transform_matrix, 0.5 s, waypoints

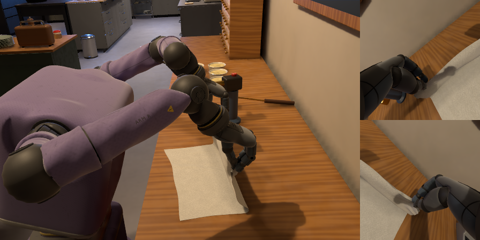R 604 -345 118, 0 1 -100, 99 13 0, 0, tips 18 36 106, 26 41 107, 7 41 107. L 569 -114 117, 0 -1 -100, -99 -13 0, 0, tips 16 -33 106, 26 -42 107, 7 -42 107. Camera 531 -906 509, -7 89 -45, 100 5 -6
right matrix: -0.131 0.991 0.000 0.604 0.991 0.131 0.005 -0.345 0.005 0.000 -1.000 0.118; gripper: 0.000; thumb: 0.018 0.036 0.106; index: 0.026 0.041 0.107; middle: 0.007 0.041 0.107
left matrix: 0.130 -0.992 0.002 0.569 -0.991 -0.130 -0.009 -0.114 0.009 0.000 -1.000 0.117; gripper: 0.000; thumb: 0.016 -0.033 0.106; index: 0.026 -0.042 0.107; middle: 0.007 -0.042 0.107

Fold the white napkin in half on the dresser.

right matrix: -0.131 0.991 0.000 0.527 0.991 0.131 0.006 -0.356 0.006 0.001 -1.000 0.073; thumb: 0.021 0.066 0.090; index: 0.026 0.021 0.093; middle: 0.007 0.029 0.100
left matrix: 0.125 -0.992 0.000 0.489 -0.992 -0.125 -0.009 -0.122 0.009 0.001 -1.000 0.075; thumb: 0.021 -0.064 0.090; index: 0.026 -0.022 0.094; middle: 0.007 -0.031 0.101
